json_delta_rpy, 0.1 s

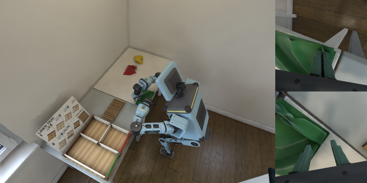R 543 44 866, 0 -5 -100, 60 80 -4, 44. L 412 37 836, 9 -41 -91, -1 91 -41, 3. Base. Camera 143 949 2191, 26 -59 -77, -89 -45 4

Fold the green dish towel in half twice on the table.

{"right": {"position": {"x": -0.7, "y": 0.8, "z": -0.7}, "rotation": {"roll": 0.2, "pitch": -0.2, "yaw": 4.0}, "grip": 0.43}, "left": {"grip": 0.00}}
